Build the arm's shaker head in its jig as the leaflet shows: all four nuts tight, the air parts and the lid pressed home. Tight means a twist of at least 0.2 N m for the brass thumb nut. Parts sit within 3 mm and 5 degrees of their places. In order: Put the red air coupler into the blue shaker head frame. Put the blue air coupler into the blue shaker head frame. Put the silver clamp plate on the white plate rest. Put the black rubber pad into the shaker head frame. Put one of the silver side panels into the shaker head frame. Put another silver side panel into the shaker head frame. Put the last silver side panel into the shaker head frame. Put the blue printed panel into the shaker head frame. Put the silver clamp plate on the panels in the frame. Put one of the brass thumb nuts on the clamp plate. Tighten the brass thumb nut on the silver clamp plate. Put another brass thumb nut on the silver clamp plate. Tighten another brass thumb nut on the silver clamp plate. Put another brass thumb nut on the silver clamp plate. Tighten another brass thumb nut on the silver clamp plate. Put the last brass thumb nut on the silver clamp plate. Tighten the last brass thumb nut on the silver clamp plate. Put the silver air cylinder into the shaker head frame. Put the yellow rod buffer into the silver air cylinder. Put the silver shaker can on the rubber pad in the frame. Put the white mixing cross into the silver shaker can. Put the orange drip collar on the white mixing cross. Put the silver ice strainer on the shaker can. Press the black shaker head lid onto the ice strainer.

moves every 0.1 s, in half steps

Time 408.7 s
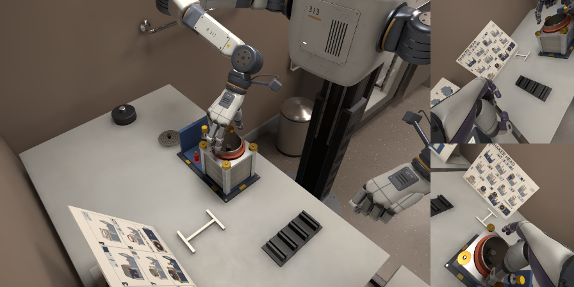C545 R504654405500600500435500424096t515490623i524602625m506604625r490540566l478540559e467582485 L579645337500600500597500524020t517477606i517428608m506456574r490460566l478461559e682592360

R472476525500484500500t500513501i500486501m501488500
R458480538500476500500i500490500m501488500
R438484553500466500500t500506500i500490500m500488500
R424490566500458500500t500500499i500490500m500488500e499496646
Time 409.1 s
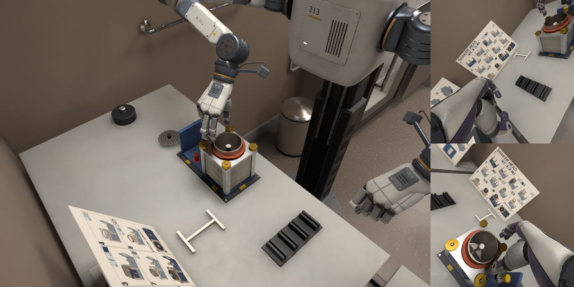C545 R496650412500600500448500415065t515505626i524584626m507587625r490540566l478540559e464580502 L579645337500600500597500524020t517477606i517428608m506456574r490460566l478461559e682592360

R412502578500450500500t500501498i500489500m500488500e511500660
R407514583500446500500t500507499i500490500m500488500e523500648
R412518578500450500500i500494500m500495500e527506621
R422516566500454500500t500511500i500496500m500495500e525510587
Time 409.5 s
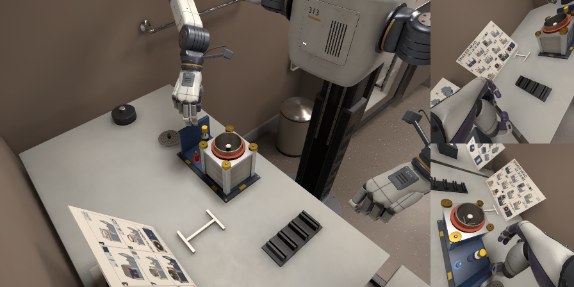C545 R478652428500600500480500402047t515511624i524572626m506573625r490540566l478540559e468580530 L579645337500600500597500524020t517477606i517428608m506456574r490460566l478461559e682592360

R427520561500456500500t500512500e522524567
R427526559500458500500t500501500m500498500e518544556
R428536563500458500500t500505499i500497499m500495499r500500499l501500499e514556544
R432554562500458502500t500501500i500500499m500499500r500500501l501499500e508552525
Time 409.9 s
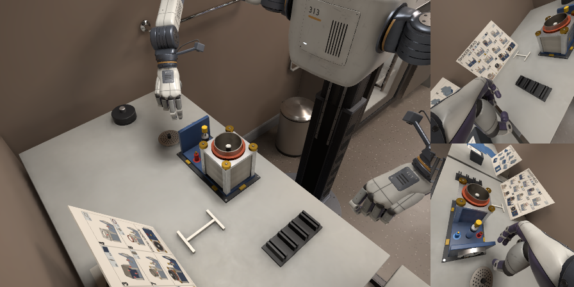C545 R463657441500600500509500400037t515518624i524569626m506570625r490540565l478540559e472588542 L579645337500600500597500524020t517477606i517428608m506456574r490460566l478461559e682592360

R436572556500462502500t500507499i500498499m500498499r500501500e503538508
R450586541500470500500t500502500i500502500m500502500r500500501e496532490
R466590526500480500500t500503500i500499500m500499500e490526479
R482588515500488502500i500502501m500501501
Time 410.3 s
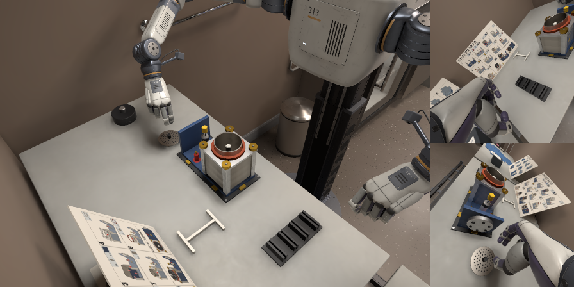C545 R453673450501600500530500405032t515522624i524569625m506570625r490540566l479539560e472595542 L579645337500600500597500524020t517477606i517428608m506456574r490460566l478461559e682592360

R493578507500494502500t500503500i500499500m500499500
R499558504t500500501i500501500m500501500
R500538502t500499500
R500520500
